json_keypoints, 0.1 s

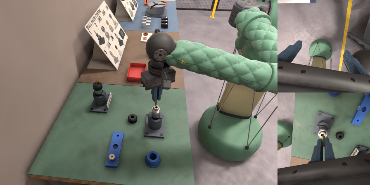R 763 -533 184, 0 0 -100, 69 -72 0, 6. L 636 78 278, 0 0 -100, 0 -100 0, 110. Camera 1250 -420 677, -68 -26 -69, -35 94 -1
{"right": {"points": [763.2, -533.2, 303.8, 753.9, -524.0, 183.7, 772.1, -542.9, 183.8]}, "left": {"points": [636.1, 78.1, 398.4, 635.8, 13.1, 278.4, 635.8, 143.1, 278.5]}}

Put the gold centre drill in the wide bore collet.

{"right": {"points": [761.1, -530.8, 303.1, 753.8, -523.5, 183.1, 767.7, -537.9, 183.1]}, "left": {"points": [635.9, 77.7, 398.4, 635.8, 12.9, 278.3, 635.8, 142.9, 278.5]}}
